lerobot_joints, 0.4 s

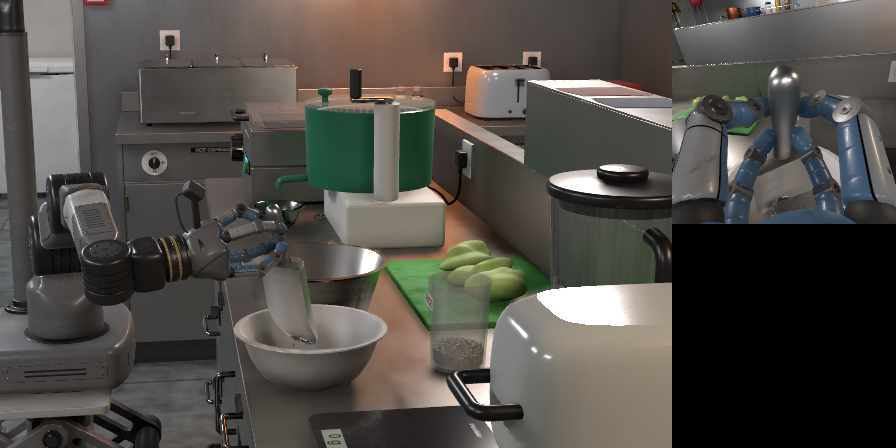R joints 78 57 48 95 94 37, 346 -451 1098, 96 25 11, 24 -58 -78, 23, tips 0 -21 122, 21 0 122, 0 15 122, -17 0 122. Torso joints 119. Camera 212 -1912 1456, 14 96 -23, 99 -15 0
{"j1.pos": 78.2, "j2.pos": 57.1, "j3.pos": 47.6, "j4.pos": 95.2, "j5.pos": 94.4, "j6.pos": 36.9, "grip.pos": 18, "thumb_x.pos": 0.0, "thumb_y.pos": -20.8, "thumb_z.pos": 121.9, "index_x.pos": 21.0, "index_y.pos": 0.0, "index_z.pos": 122.0, "middle_x.pos": 0.0, "middle_y.pos": 15.4, "middle_z.pos": 122.2, "ring_x.pos": -17.4, "ring_y.pos": 0.0, "ring_z.pos": 121.8, "t1.pos": 118.9}

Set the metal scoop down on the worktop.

{"j1.pos": 77.8, "j2.pos": 56.0, "j3.pos": 48.4, "j4.pos": 94.1, "j5.pos": 93.8, "j6.pos": 36.6, "grip.pos": 6, "thumb_x.pos": -1.0, "thumb_y.pos": -6.7, "thumb_z.pos": 115.2, "index_x.pos": 5.9, "index_y.pos": 3.0, "index_z.pos": 115.0, "middle_x.pos": -7.0, "middle_y.pos": -2.7, "middle_z.pos": 112.3, "ring_x.pos": 2.1, "ring_y.pos": 3.0, "ring_z.pos": 110.8, "t1.pos": 118.9}
